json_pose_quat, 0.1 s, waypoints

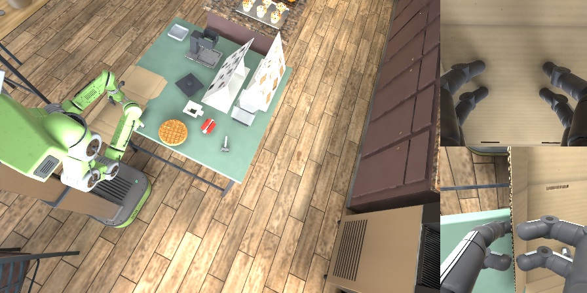R 364 -101 796, -1 26 -97, -1 97 26, 0, tips 1 -3 148, 18 11 108, -18 11 108, -18 -11 108. L 465 54 777, 0 0 -100, 2 -100 0, 66, tips 18 41 147, 18 -41 146, -18 -40 146, -18 42 146. Base. Camera -22 -723 2064, 38 7 -92, 43 -89 11
{"right": {"position": [0.364, -0.101, 0.796], "rotation": [0.003, 0.005, -0.991, -0.131], "gripper": 0.000, "thumb": [0.001, -0.003, 0.148], "index": [0.018, 0.011, 0.108], "middle": [-0.018, 0.011, 0.108], "ring": [-0.018, -0.011, 0.108]}, "left": {"position": [0.465, 0.054, 0.777], "rotation": [0.000, -1.000, -0.009, -0.001], "gripper": 0.066, "thumb": [0.018, 0.041, 0.147], "index": [0.018, -0.041, 0.146], "middle": [-0.018, -0.040, 0.146], "ring": [-0.018, 0.042, 0.146]}, "base": [0.000, 0.000, 0.000]}

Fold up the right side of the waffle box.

{"right": {"position": [0.375, -0.095, 0.802], "rotation": [0.005, 0.005, -0.992, -0.129], "thumb": [0.000, 0.008, 0.142], "ring": [-0.018, -0.011, 0.110]}, "left": {"position": [0.463, 0.054, 0.769], "rotation": [-0.003, -1.000, -0.007, 0.001], "index": [0.018, -0.041, 0.147], "middle": [-0.018, -0.043, 0.147], "ring": [-0.018, 0.048, 0.148]}, "base": [0.000, 0.001, 0.000]}
